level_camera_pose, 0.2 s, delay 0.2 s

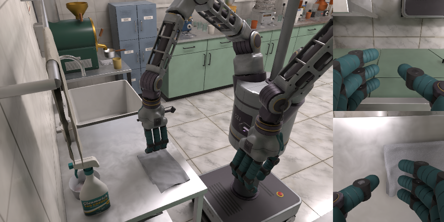R -78 762 949, -3 100 6, 42 7 -91, 40, tips 0 -35 232, 37 33 234, 0 33 234, -37 33 234. L 338 704 658, 0 100 0, 91 0 42, 39, tips 0 35 232, 37 -33 235, 0 -33 235, -37 -32 234. Camera 1695, 0 52 86, 100 0 0
R481691487497600506542507409040t500500500i500500500m500500500r500500500 L585676415500600500591500542039t500500500i500500500m500500500r500500500

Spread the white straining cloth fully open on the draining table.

R478679497500600502520502402041t500499500 L585676415500600500591500542040t500500499r500499500
